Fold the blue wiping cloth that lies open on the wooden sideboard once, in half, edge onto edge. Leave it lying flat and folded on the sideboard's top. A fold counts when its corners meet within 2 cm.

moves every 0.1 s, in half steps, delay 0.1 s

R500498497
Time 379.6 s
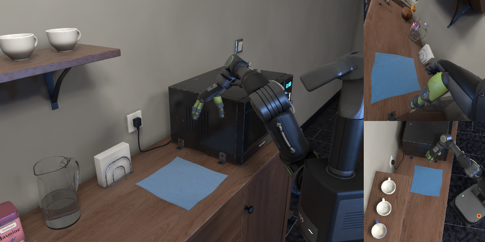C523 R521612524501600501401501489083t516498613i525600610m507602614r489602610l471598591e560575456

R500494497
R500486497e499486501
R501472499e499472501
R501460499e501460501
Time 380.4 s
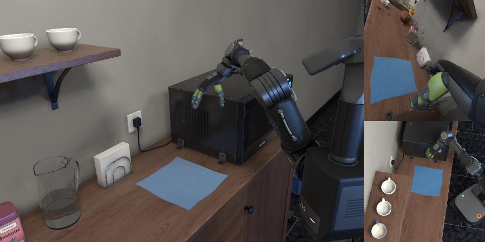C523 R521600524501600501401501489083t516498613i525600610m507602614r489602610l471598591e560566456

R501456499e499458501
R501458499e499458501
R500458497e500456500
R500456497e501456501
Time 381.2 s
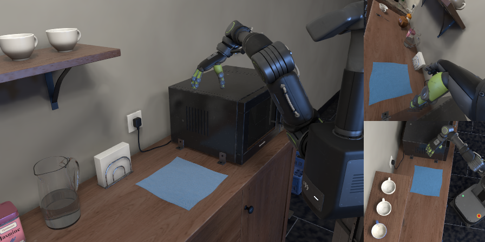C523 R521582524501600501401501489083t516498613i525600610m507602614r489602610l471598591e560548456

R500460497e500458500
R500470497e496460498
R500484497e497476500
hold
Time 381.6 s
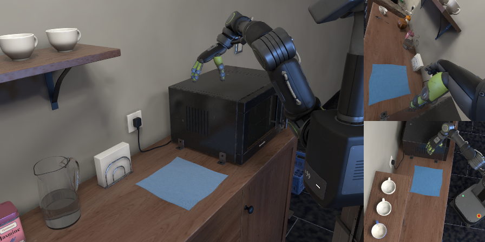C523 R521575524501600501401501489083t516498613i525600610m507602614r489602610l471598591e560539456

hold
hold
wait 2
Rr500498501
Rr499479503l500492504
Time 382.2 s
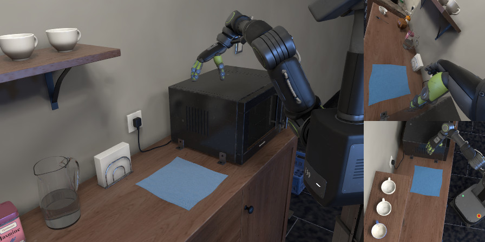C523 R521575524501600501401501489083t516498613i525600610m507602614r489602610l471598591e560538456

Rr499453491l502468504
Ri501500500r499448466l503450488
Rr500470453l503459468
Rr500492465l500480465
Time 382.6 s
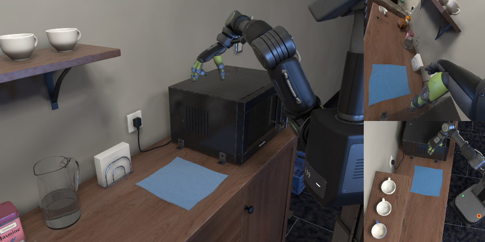C523 R521575524501600501401501489083t516498613i526600610m507602614r487547589l474554588e560538456

Rr500501486
Rr501500496l501499494
Rr501500498l501500497
R501500499
R501506501500504503500
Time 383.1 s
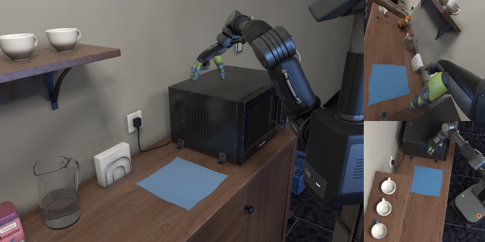C523 R521575524501600501401501489083t516498613i526600610m507602614r488546565l474543560e560538456

R500512506498508507500
R499516511498512510500
R501524516498516513500
R503530519498520515500
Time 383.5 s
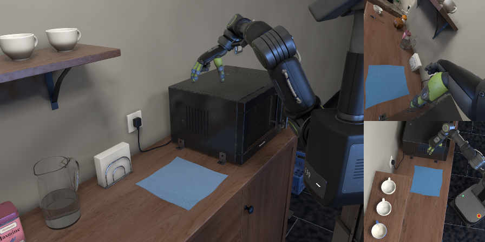C523 R521577525496600500400496494083t516498613i526600610m507602614r488546564l474544558e560538456

R506538522498526515500
R507546523496530517500
R500562521494534514500e503498503
R477580513495528507500e500498508
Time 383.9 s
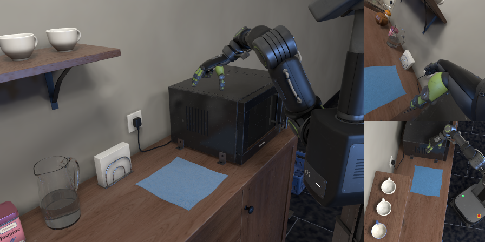C523 R521586530485599499402485512083t516498613i526600610m507602614r488546564l474544558e560538456

R451594496494518500500e497500514
R433598480495510494500e494504517
R429600464495506491500e494504517
R432602449495506491500e492504518
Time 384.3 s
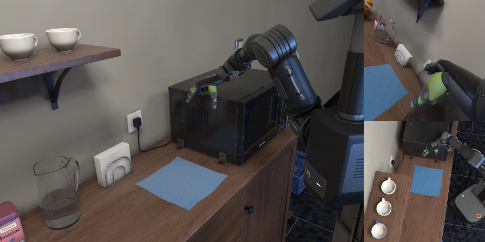C523 R511607530484599496405485528083t516498613i526600610m507602614r488546564l474544558e559538459

R435598435495506491500e494504517
R434594419493502490500e494506517
R436586404493500490500e495506518
R439578388495498491500e495504518
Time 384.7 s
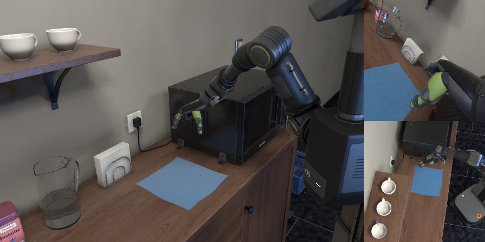C523 R499626518490599492405493532083t516498613i526600610m507602614r488546564l474544558e558539462

R445568374495496491500e495502518
R455558362493494490500e496504517
R466544355495494488500e499504517
R477528353496494490500e501502516
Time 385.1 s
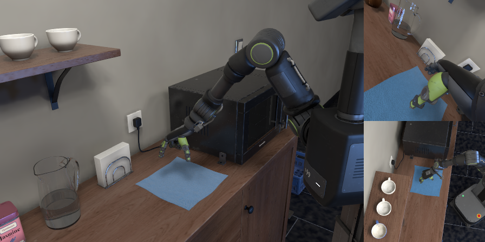C523 R488642493498599487405502530083t516498613i526600610m507602614r488546564l474544558e557540465

R487514349496494493500e501500516
R500502351496492493500e502502517
R509488356499490493500e504502516
R521478362499492493500e504500516
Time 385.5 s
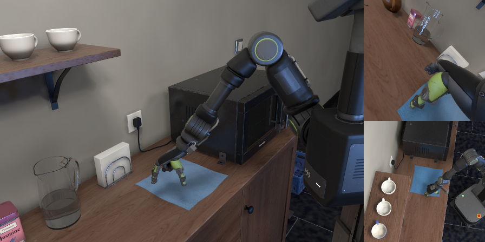C523 R484646462505599485404509526083t516498613i526600610m507602614r488546564l474544558e557540468

R526474395500508492500e500502521
R523484460501536489500e496508525
R517496522503562489500e492512527
R514500554506574489500e489514526
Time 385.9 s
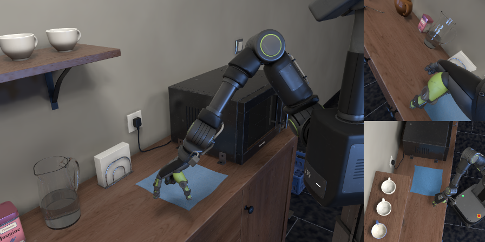C523 R489642441510598485407515534083t516498613i526600610m507602614r488546564l474544558e557541471

R517498560509574492500e489514524
R519494556511570498500e491514519
R522492551513564499500e491514517
R523490546514556501500e491512514
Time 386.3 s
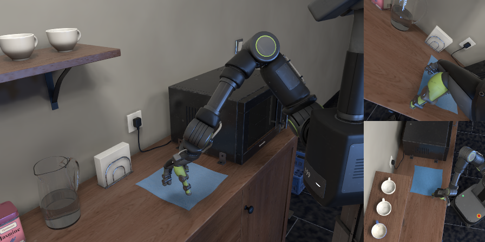C523 R492642453507599486438516577083t516498613i526600610m507602614r488546564l474544558e555543476

R523488544514550501500e492510512
R520488536514544501500e492510510
R518488529513538502500e494510508
R517488522510528502500e495506507
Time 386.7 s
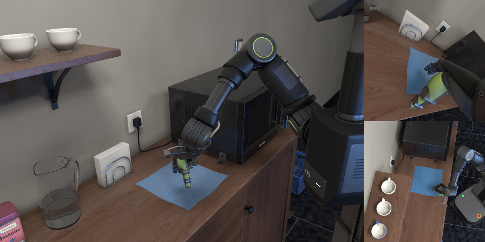C523 R497639462502600493471507595083t516498613i526600610m507602614r488546564l474544558e554546479

R513490518510522502500e497504506
R511492512507516502500e496504504
R507496505504510502500e497504503
R504498502
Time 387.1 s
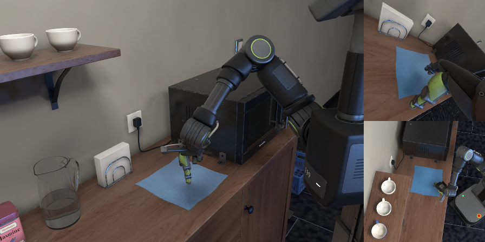C523 R499637467500600500488500599083t516498613i526600610m507602614r488546564l474544558e553547481

R503498500501500499500
R501498499
hold
hold
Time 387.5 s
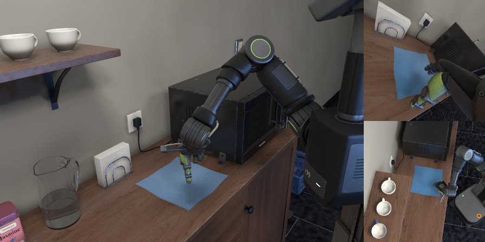C523 R500637467500600501490499599083t516498613i526600610m507602614r488546564l474544558e553547481

hold
R502498496
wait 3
R503520497t500505500i500496501m500495500
R503540497t500511500i500491503m500489500
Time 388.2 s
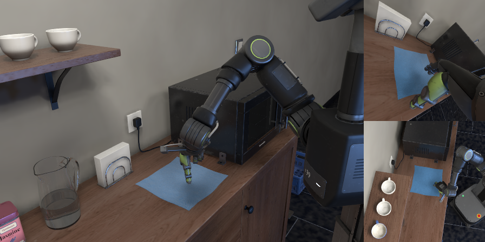C523 R500637467500600501489499599083t516498613i526600610m507602614r488546564l474544558e553547481

R501552499t500512500i500491503m500488500
R499550499t500511500i500493502m500488500
R500550497t500511500i500491502m500488500
R503550497t500510500i500488501m500490500
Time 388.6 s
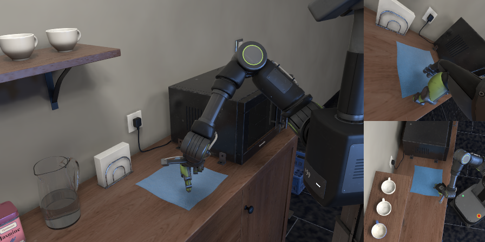C523 R500649467500600501489499599060t516512614i526589613m506587614r488546564l474544558e548550479

R503550497t500508500i500494501m500495500
R501546499t500502500m500497500
R501528499t500502500i500499500
R501510499t500502499i499500500m500498500
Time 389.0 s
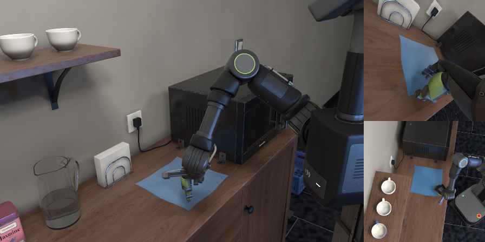C523 R500659467500600501489499599045t516520614i526582614m506580614r488546564l474544558e543555476

Rt501511498i499495500m500494499r500500498l500500499
Rt500501500i500498500m501500500r499500500l499500500
Rt500506499i500498500m500498499r500500499
Rt499496501m500503500r500500501l500500501
R501506499
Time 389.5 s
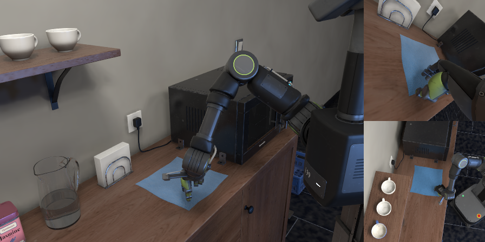C523 R500659467500600501489499599036t517525613i525578614m507577614r488546563l474544558e542556476

R500520500
R500530503t500498500
R500534503
R500530500
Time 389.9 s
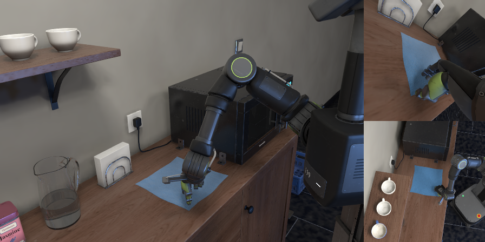C523 R500663468500600501489499599040t516522613i525578614m507579614r488546564l474544558e540558475

R501528499
R501520499
hold
hold
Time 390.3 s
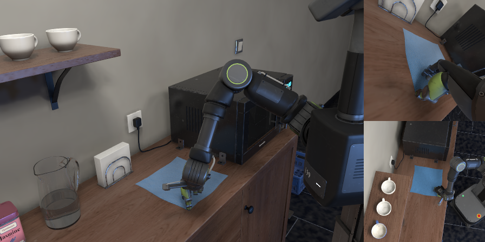C523 R499669468500600501489499599040t516522613i525578614m507579614r488546564l474544558e538562474

Rt501506499i500501500m500498500r500500499l500500499
R501506501t502519495i500494500m500492499r500500498l500500498
Rt504533488i499487499m500485497r500500497
R500504503t505535484i499482498m499482495l501500498
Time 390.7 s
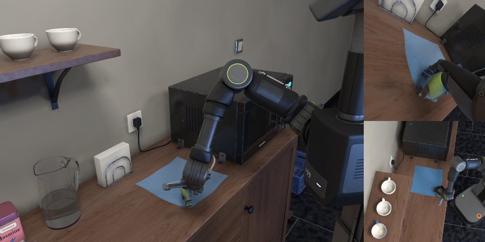C523 R499669468500600501489499599026t517533611i525575614m507575613r488546563l474544557e538562474

R501502501t504524488i499484498m499485496r500500498l501500498
R501502501t502513495i499486497m499489497r500500498
R501502501t501511495i499486496m500491498r500500498l500500498
R500500503t501511496r500500498l500500498
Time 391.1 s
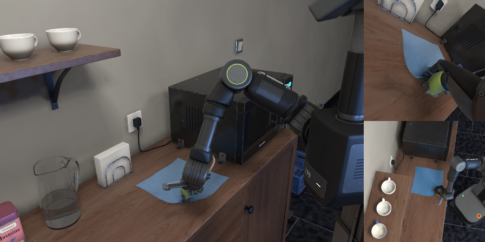C523 R499669469500600501489499599000t519553604i525566613m506560610r488546560l475544555e538562474

R501500501t501508498i499489498m500494499r500500498l500500498
Rt500502501i499493498m500497499r500500498l500500498
Rt499498503i499494499m500498500r500500498
Rt499494504i499496499m501499500
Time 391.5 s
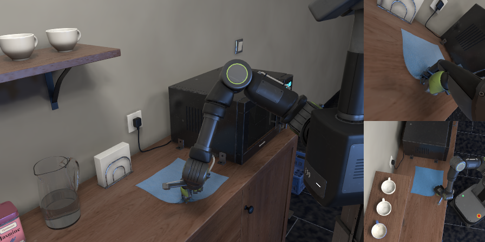C523 R499669469500600501489499599000t519553606i526566613m506561612r488546557l475544552e538562474

Rt498492505i499497500m501500501r500501499l500501499
Rt498493504i500499500m501501501l500501500
R501502499i500499500m500500501
Rt499498501r500500501l500500502
Rr500500503l500500502
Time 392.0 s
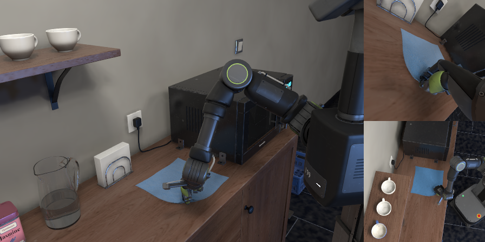C523 R499669470500600501489499599000t517545611i525563613m506559613r488547556l475545552e538562474

Rt500503499i500497499m500499500l500500502
R501502499t501509497i500495499m500496499r500500501
R501500499t501512495i499494499m500494498r500501498l500500499
Rr500500498l500500498
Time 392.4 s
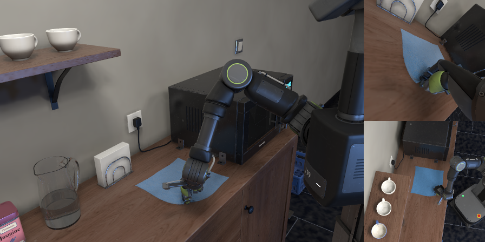C523 R499669470500600501489499599000t517546611i525561612m506559613r488547559l474545554e538562475

R501498499t501512495r500500498
R501496499r500501498
R497482503499496501500l500501499
R490462509497490500500
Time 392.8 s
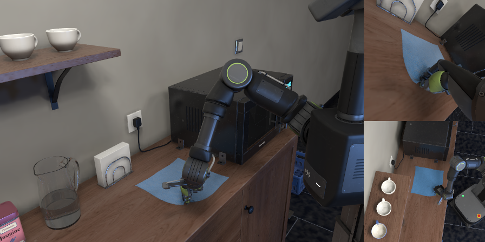C523 R499668470500600500488500599000t517546611i525560612m507559613r488548556l474545552e539561475

R481454515494478500500
R478458517493468498500
R478466520493464498500t501512495
R479474519493464498500
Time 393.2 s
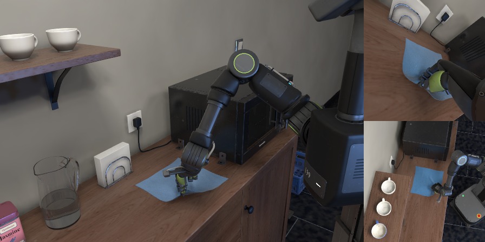C523 R495660473501600496471504596000t517546611i525561612m507559613r488548555l474546551e544556481

R478480517493462498500
R476482519493462498500
R472482523494464497500
R466480525493462495500
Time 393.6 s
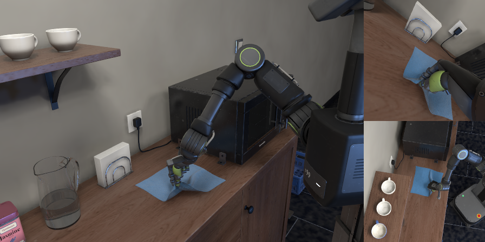C523 R490656478505599491447510584000t517547611i525561612m507559613r488548555l474546551e551554489

R462482527493462495500
R456488532494462497500
R447498537496464496500
R439508542496464493500
